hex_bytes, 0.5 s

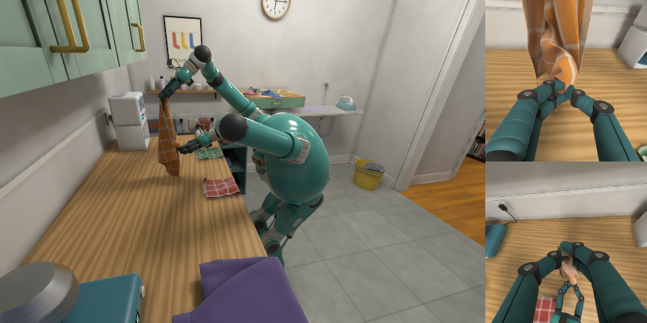R -318 169 924, -66 68 -32, -36 10 93, 0, tips 0 -5 146, 12 -1 146, -12 5 147. L -267 407 934, -90 41 -11, -12 0 99, 0, tips 0 5 146, 12 -7 147, -12 -4 148. Base. Camera 1433, 1 44 90, 100 -3 0

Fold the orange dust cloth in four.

8258077F57E684D7ECFF380080080080080080080080080080D7F08827F1874803FFF800800800800800800800800800800800800
